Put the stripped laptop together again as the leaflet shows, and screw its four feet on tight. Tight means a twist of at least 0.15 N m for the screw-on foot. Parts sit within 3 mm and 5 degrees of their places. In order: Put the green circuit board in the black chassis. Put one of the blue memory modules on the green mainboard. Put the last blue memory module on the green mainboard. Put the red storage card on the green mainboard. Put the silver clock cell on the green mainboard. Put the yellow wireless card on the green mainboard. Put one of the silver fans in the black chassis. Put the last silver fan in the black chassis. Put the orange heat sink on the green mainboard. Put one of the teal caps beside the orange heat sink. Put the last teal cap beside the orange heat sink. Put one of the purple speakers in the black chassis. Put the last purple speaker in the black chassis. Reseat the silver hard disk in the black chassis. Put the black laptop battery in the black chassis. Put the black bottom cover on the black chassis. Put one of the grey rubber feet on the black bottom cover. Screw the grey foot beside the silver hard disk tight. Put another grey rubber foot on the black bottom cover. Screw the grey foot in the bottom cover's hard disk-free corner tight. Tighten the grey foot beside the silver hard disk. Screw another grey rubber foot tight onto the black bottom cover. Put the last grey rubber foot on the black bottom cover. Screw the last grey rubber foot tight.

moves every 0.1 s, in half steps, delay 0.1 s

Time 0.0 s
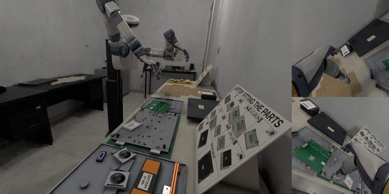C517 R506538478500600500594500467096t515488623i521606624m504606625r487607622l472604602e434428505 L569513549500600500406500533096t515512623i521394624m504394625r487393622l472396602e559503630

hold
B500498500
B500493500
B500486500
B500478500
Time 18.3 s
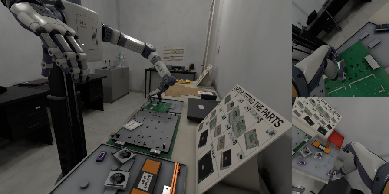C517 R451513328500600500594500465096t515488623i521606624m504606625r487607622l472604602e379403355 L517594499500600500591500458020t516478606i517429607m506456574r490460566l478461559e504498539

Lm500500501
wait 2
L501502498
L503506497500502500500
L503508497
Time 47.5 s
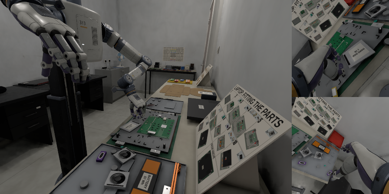C517 R451513328500600500594500465096t515488623i521606624m504606625r487607622l472604602e379403355 L488586432500600500421501562006t518468606i518438607m506456574r490460566l478461559e497519524

L530466570502506501500
L538486588500508500500t500503500i500497500
L542492596500508500500i500498500e493446601
L545492598500510500500t500503500i500498500
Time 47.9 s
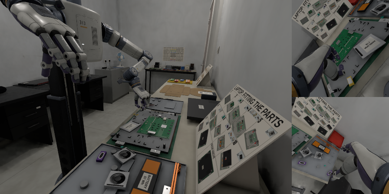C517 R451513328500600500594500465096t515488623i521606624m504606625r487607622l472604602e379403355 L495581449500600500425500566011t518472606i518434607m506456574r490460566l478461559e497509543

L547492593500510500500
L545494593502508501500t499503500i499497500
L542496593500508500500e468440581
L539496593500508500500t499503500i499497500
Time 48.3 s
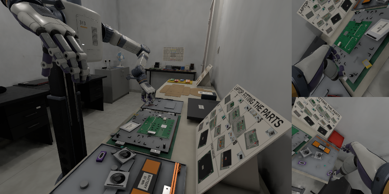C517 R451513328500600500594500465096t515488623i521606624m504606625r487607622l472604602e379403355 L505580469500600500429500571016t517475606i517431608m506456574r490460566l478461559e491496562

L539494593500508500500
L542494596500510500500t500503500i500498500
L545494596500510500500
L545494593502508501500t500503500i500497500
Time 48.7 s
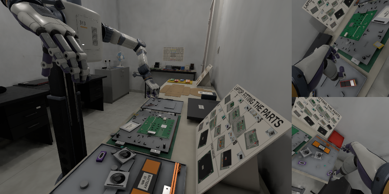C517 R451513328500600500594500465096t515488623i521606624m504606625r487607622l472604602e379403356 L513579489501600500434500575020t517478606i517429608m506456574r490460566l478461559e482485576

L543496592502508501500
L538496588500508500500t499502500i499497500
L532496580500508500500e478464520
L527498570500506500500t500501500
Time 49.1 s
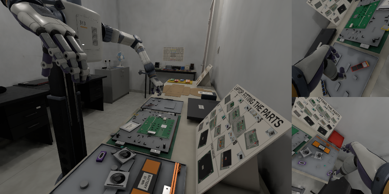C517 R451513328500600500594500465096t515488623i521606624m504606625r487607622l472604602e379403355 L521578508500600501439500579024t516480606i516426608m506456574r490460566l478461559e475477582

L523500556499506502500t500501500i500499500
L517504548t500501500
L516504540496504502500
L513506537496504502500
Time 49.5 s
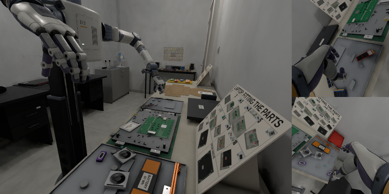C517 R451513328500600500594500465096t515488623i521606624m504606625r487607622l472604602e379403355 L525578518499600499441500581025t516481606i516425608m506456574r490460566l478461559e473474583

L513506537496504502500
L512506539495506503500
L514510546492506504500
L517514551489508504500
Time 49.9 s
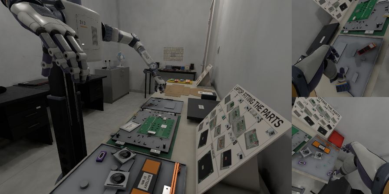C517 R451513328500600500594500465096t515488623i521606624m504606625r487607622l472604602e379403355 L528580527497600495444503583025t516481606i516425608m506456574r490460566l478461559e470476585

L517514554486508504500e494520500
L516514553486508504500
L516516553489506504500
L517514548489506504500
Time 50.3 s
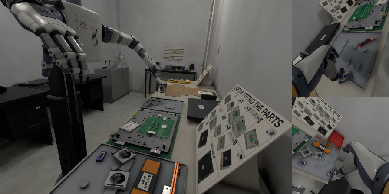C517 R451513328500600500594500465096t515488623i521606624m504606625r487607622l472604602e379403356 L531583538494599486448509585025t516481606i516425608m506456574r490460566l478461559e470480585

L514514549489506504500
L511522549489506504500
L511532543490506502500
L508538528493504502500
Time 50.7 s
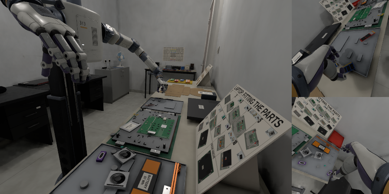C517 R451513328500600500594500465096t515488623i521606624m504606625r487607622l472604602e379403356 L534587548491597478452515586025t516481606i516425608m506456574r490460566l478461559e471490582

L502536507e500544484
L498526496
hold
hold
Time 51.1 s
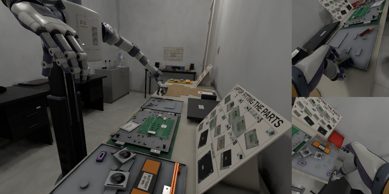C517 R451513328500600500594500465096t515488623i521606624m504606625r487607622l472604602e379403355 L534593548490597477453516587025t516481606i516425608m506456574r490460566l478461559e471496580

hold
hold
L500502500
L498504496
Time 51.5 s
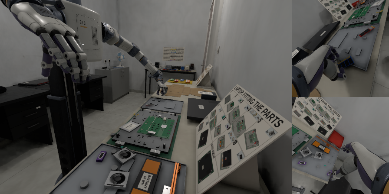C517 R451513328500600500594500465096t515488623i521606624m504606625r487607622l472604602e379403355 L534593548490597477453516587025t516481606i516425608m506456574r490460566l478461559e471496580

L497508495
L495510493500502500500
L494510495501502498500e494510500
L494510495
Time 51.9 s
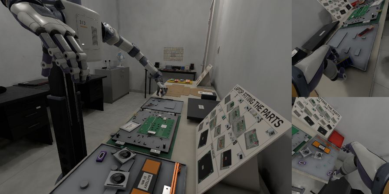C517 R451513328500600500594500465096t515488623i521606624m504606625r487607622l472604602e379403355 L533594547490597477453516587025t516481606i516425608m506456574r490460566l478461559e470497580

L494510495503502500500
L497510495i500501500
L497510495e496514499
L497510497t500499500
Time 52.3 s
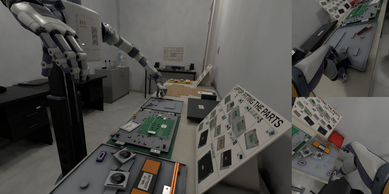C517 R451513328500600500594500465096t515488623i521606624m504606625r487607622l472604602e379403355 L532597546490597479454515588025t516481606i516426608m506456574r490460566l478461559e470499580

L497508497
L500506497
hold
hold
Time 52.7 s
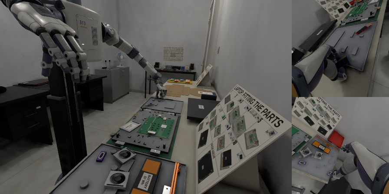C517 R451513328500600500594500465096t515488623i521606624m504606625r487607622l472604602e379403355 L532598546490597479454515588024t516480606i516426608m506456574r490460566l478461559e469500579

Lt500499500i500502500
Lt501496500i501505500
hold
Li501505500
Lt500497500i500505500
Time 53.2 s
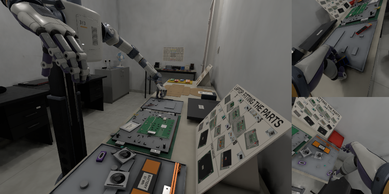C517 R451513328500600500594500465096t515488623i521606624m504606625r487607622l472604602e379403355 L532598546490597479454515588018t517477606i517431608m506456574r490460566l478461559e469500579

Li500505500
Lt500497500i500505500
Lt500500499i500501499
Lt500498499i500503498m500500497r500500497l501500498
Lt501497499i501504498
